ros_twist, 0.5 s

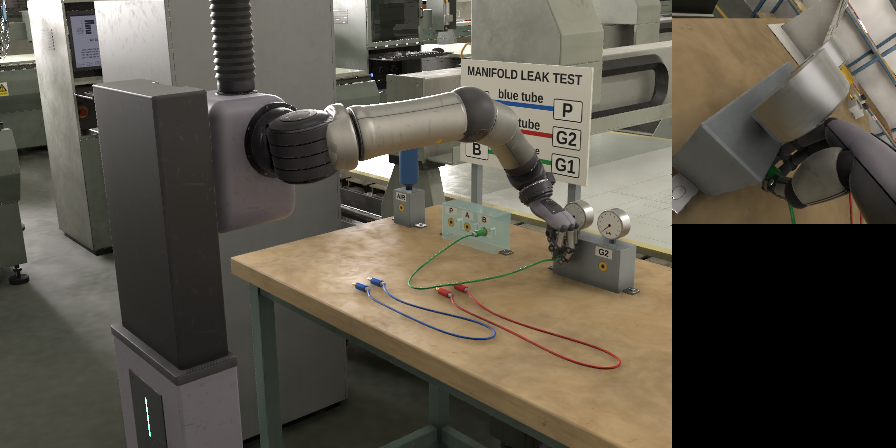R 594 -243 51, 2 0 -100, -4 -100 0, 6, tips 11 28 104, 21 48 106, 4 47 105, -8 37 47. Base. Camera -618 -1169 569, 57 77 -29, 80 -60 -4

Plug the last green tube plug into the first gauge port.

twist: {linear: {x: 0.017, y: 0.002, z: 0.004}, angular: {x: 0.00, y: 0.00, z: 0.00}}
gripper: {position: 0.000}
thumb: {thumb_x: 0.002, thumb_y: 0.000, thumb_z: -0.001}
index: {index_x: 0.000, index_y: -0.001, index_z: 0.000}
middle: {middle_x: 0.000, middle_y: 0.002, middle_z: 0.002}
ring: {ring_x: 0.000, ring_y: 0.000, ring_z: 0.000}
cmd_vel: {linear: {x: 0.000, y: 0.000}, angular: {z: 0.000}}
